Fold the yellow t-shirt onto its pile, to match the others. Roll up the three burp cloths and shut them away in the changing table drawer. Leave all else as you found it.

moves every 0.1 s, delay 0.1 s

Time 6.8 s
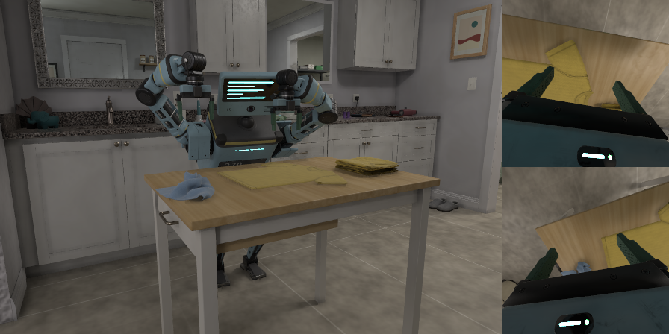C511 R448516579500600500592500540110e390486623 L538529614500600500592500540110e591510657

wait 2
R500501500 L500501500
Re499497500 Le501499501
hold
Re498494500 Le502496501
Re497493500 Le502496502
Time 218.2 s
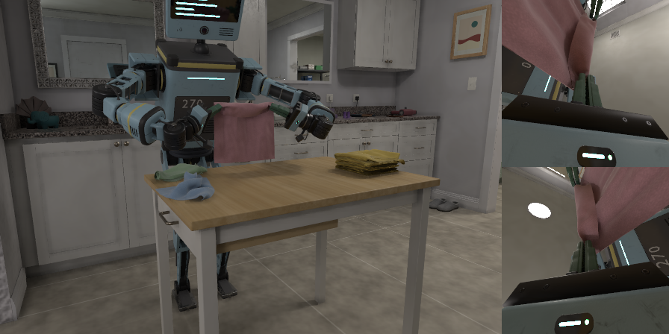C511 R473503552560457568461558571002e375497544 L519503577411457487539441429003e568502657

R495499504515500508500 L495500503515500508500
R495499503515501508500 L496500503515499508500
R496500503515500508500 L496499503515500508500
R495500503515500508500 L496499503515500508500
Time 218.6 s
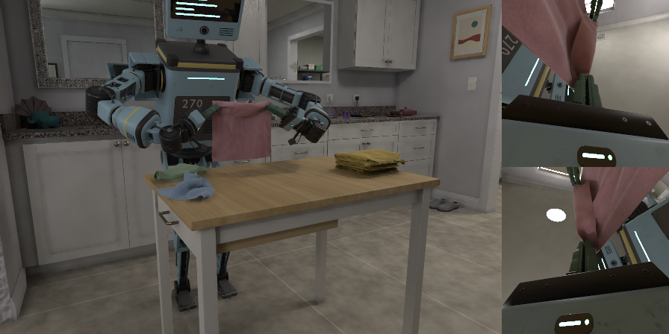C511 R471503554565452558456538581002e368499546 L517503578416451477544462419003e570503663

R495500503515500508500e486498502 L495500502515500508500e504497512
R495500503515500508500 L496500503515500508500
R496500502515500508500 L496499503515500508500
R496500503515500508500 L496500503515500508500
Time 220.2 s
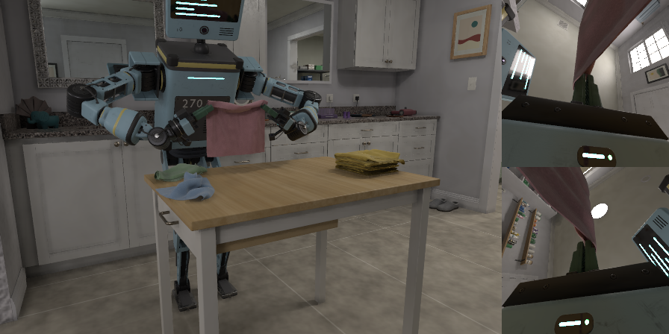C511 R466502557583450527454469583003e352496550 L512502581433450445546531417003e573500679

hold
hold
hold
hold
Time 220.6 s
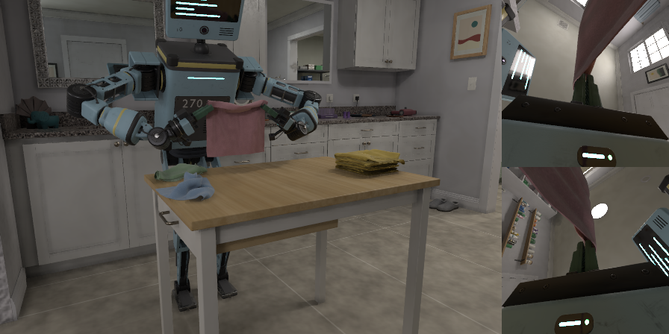C511 R466502557583450527454469583003e352496550 L512502581433450445546531417003e573500679

hold
hold
hold
hold
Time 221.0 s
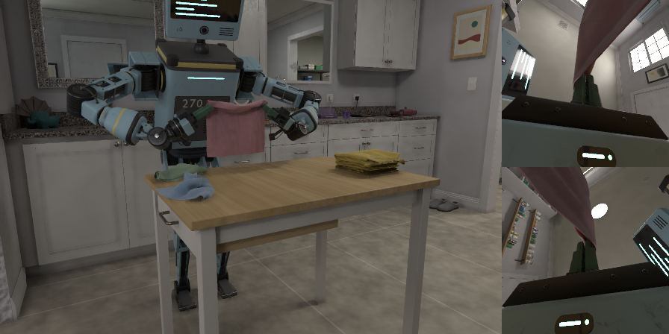C511 R466502557583450527454469583003e352496550 L512502581433450445546531417003e573500679

hold
R498500501505500502500 L499500502505500503500
R496500502510500505500 L498500503510500505500
R494500503512500506500 L497500504512500506500
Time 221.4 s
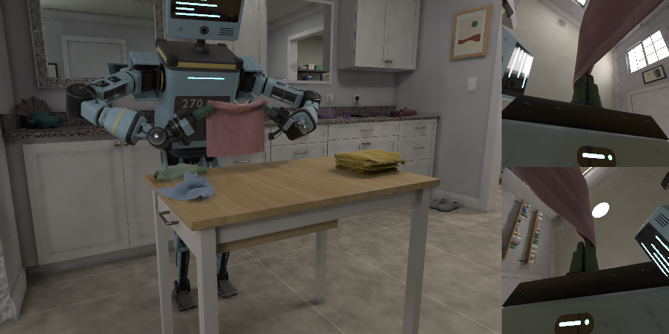C511 R465502557584451523456462581003e350496551 L512502582435451441544539419003e573499681

R495500503512500507500 L498500504512500506500
R496500502513500507500 L499501503512500507500
R497500501513500507500 L499501502512500507500
R498500501513500507500 L499500502513500507500e503492509
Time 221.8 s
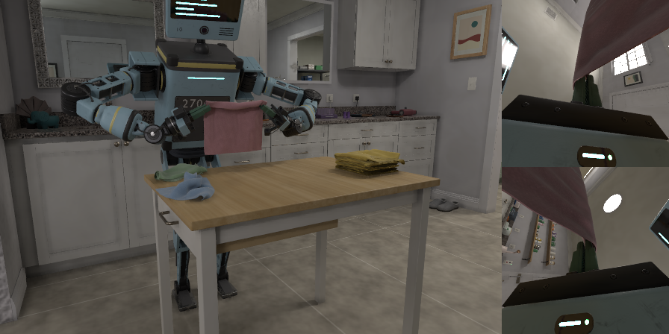C511 R464502558589457514461442572003e344494553 L511503583440456433539557428003e574498685

R499500501513500507500 L500500502514500507500
R500500501513501507500e493494502 L500500501514500507500
R500501501514501508500 L500500501514500507500
R499501501515500508500 L500501502514500508500
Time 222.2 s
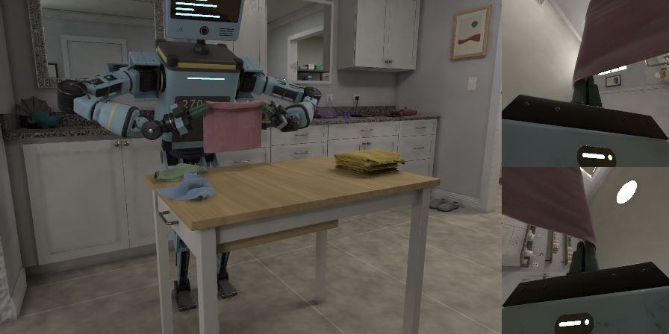C511 R463503559594466506469425558003e341492555 L511503584444465424532575442003e575495689

R499501501515500508500 L500501502515500508500
R500501500515500508500 L500502501515500508500
R500501500515500508500 L500501500515500508500
R500501500515500508500 L500501500515500508500
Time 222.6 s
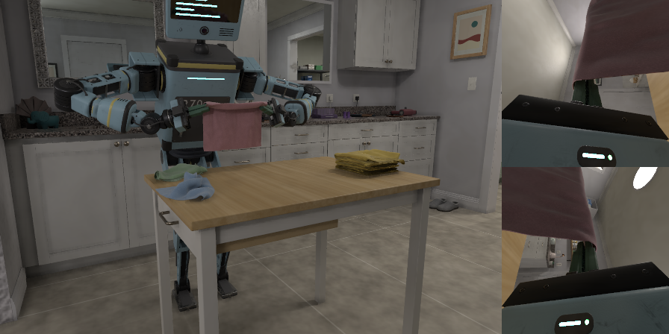C511 R463503559597477499479410539003e337490556 L511503584448476418521590461003e575492693

R500502501516500508500 L500501500515500508500
R500502501516500508500 L500502501516500508500
R500501500515500508500 L501502501516500508500
R500501500515500509500e497490500 L500501501516500508500e501491505
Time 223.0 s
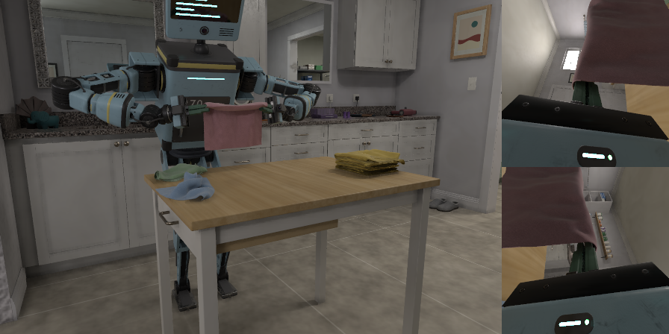C511 R463504559599490495491402517003e335488558 L511504585450490414509598483003e575489697

R500502500515500509500e498488499 L500502500515500508500e501491503
R501502500515500508500 L501502500515500507500
R502502499516500508500 L502502499516500508500
R503503500516500508500 L503503499516500508500
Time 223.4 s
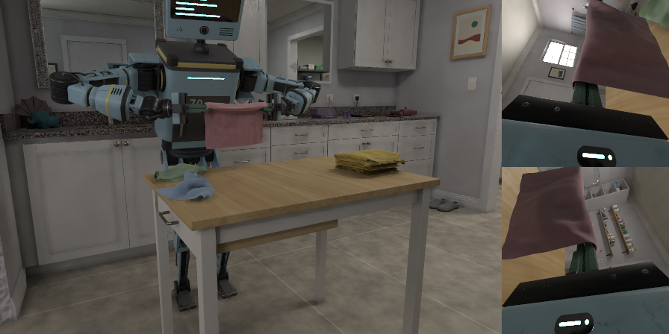C511 R464505559600504495504400494002e334483557 L511505584451504413497600507003e576486698

R504503499516501509500 L505503499515500508500
R506503498516500509500 L507503499515500508500
R508503498516500509500 L508503499516500508500
R509504497516500509500e516472488 L509503498516500509500
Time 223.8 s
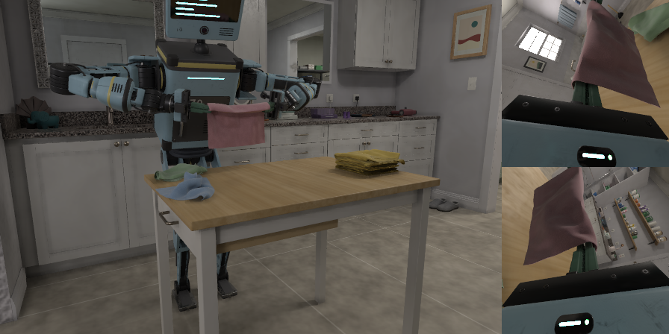C511 R467506559598520498518407467003e339474553 L514506584449520416483593532003e577478697

R509504497516500509500e519470489 L510504497516499509500
R510504497516501508500e520472490 L511505498517500508500
R511504497516501508500e522472490 L512504498516500508500
R511506497516500509500 L512506498516500508500e501487494
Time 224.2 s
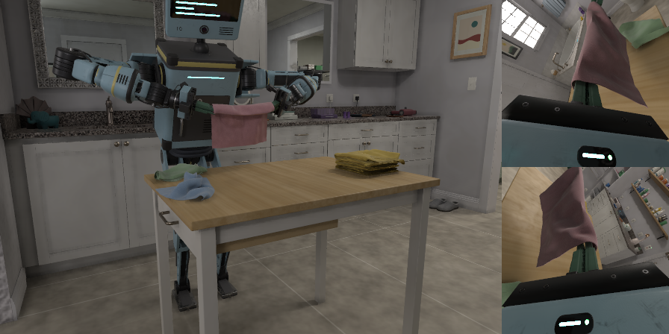C511 R471508557595531503528419449003e347462549 L518508583446531422472581551003e577471695

R512504497516500509500 L512504497516500508500e501488493
R513504497515500509500 L512504496516500508500e501494493
R512505497515500508500 L512506497516500508500
R512505497516500508500 L512505497516500508500
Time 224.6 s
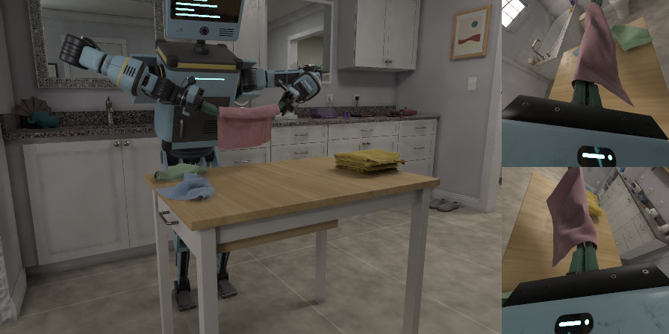C511 R476510556590542512538437432003e357454546 L523510582441542431463563569003e578468692

R512505497516500508500 L512505497516500508500e500500490
R511505497515500508500 L512505496515500508500
R511505498515500508500 L512506497515500508500
R511507498515500509500e517503495 L511506497515500508500
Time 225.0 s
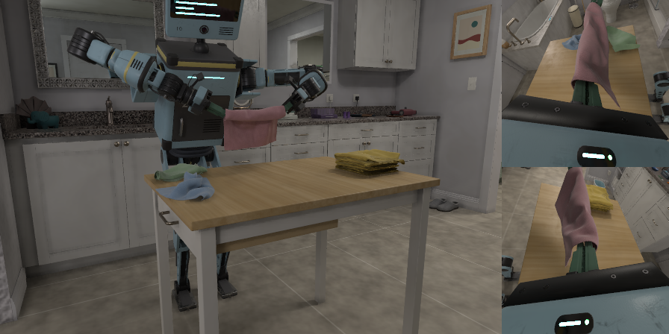C511 R481512555584549522544460419003e365451544 L529513581435549441457540581003e578467687

R511505498515500508500 L511504497515499508500e500502486
R510506498515500508500 L510505498515499507500e500503487
R511506497514500508500e516510495 L511506498514500507500e500504486
R511506497514500507500e516514494 L511507497514500508500e500506485
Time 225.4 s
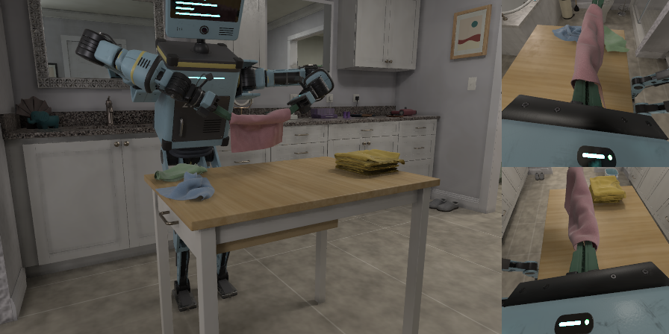C511 R487515554577553535548488413003e373455542 L534515580429553454452512587003e578468681

R511507497515501507500e516515495 L511507497515500508500e499509484
R512507497514501507500e517515496 L511506497514500507500e499509484
R512508497514500508500e518517496 L511508497514500507500e498510483
R511509498514500508500e518520497 L511509497514500507500e497512482
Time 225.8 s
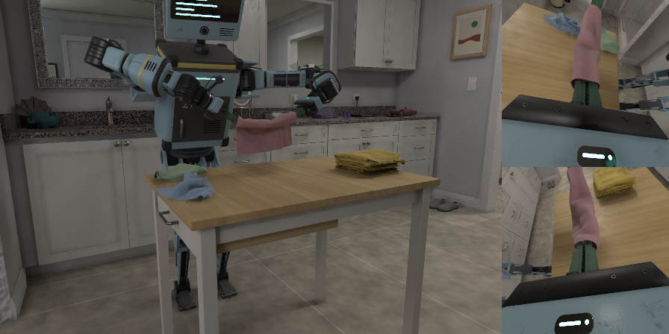C511 R491518553571553545548510413003e381462540 L538518579423553464452490587003e578473674

R512506497514500507500e518518498 L512507497514500507500e497511482
R511509497514500507500e520520499 L512509497514500508500e496513480
R512510497514500507500e521522500 L512509497514500508500e495514479
R513507496514501507500e522521501 L513507496514500507500e494513479
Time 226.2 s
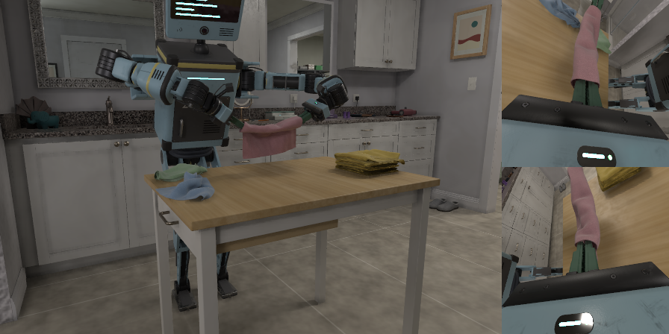C511 R496521552566550556545533417003e389470540 L544521577417550475455467583003e576478665

R511510497513501507500e521522502 L511510498513500506500e493515480
R507504498508500504500e513513502 L506505498508500504500e496509488
L502501499
L500501501
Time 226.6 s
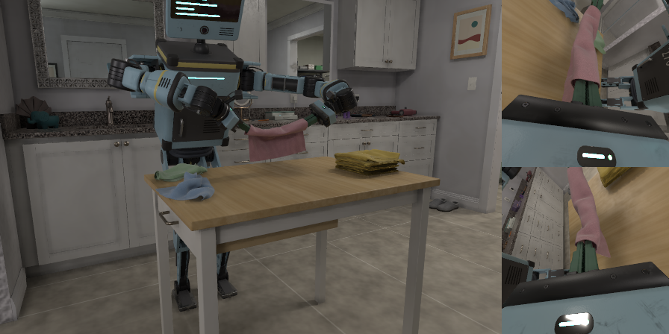C511 R499524551562547563542547423003e395476540 L547524576414547482458453577003e574482659

hold
hold
hold
hold
